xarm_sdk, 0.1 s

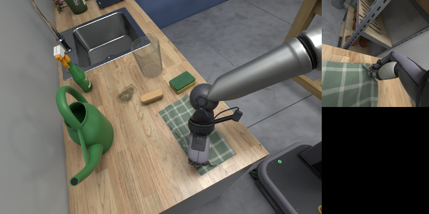R 622 -215 37, 0 0 -100, 65 76 0, 0, tips 13 32 105, 19 41 105, 3 38 106, -10 38 102. Camera 709 -98 543, -9 -57 -82, -90 40 -18
arm.set_servo_cartesian([622.2, -215.4, 36.7, -180.0, -0.2, 139.6])
arm.set_gripper_position(0)
arm.move_thumb(12.8, 32.2, 105.1)
arm.move_index(18.7, 41.3, 105.3)
arm.move_middle(3.4, 38.4, 105.7)
arm.move_ring(-10.2, 37.8, 102.2)

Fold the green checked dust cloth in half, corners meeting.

arm.set_servo_cartesian([626.5, -210.9, 22.2, -180.1, -0.1, 139.6])
arm.move_thumb(18.4, 69.3, 82.8)
arm.move_index(14.5, 18.5, 92.3)
arm.move_middle(4.8, 27.0, 99.1)
arm.move_ring(-10.2, 37.7, 102.2)
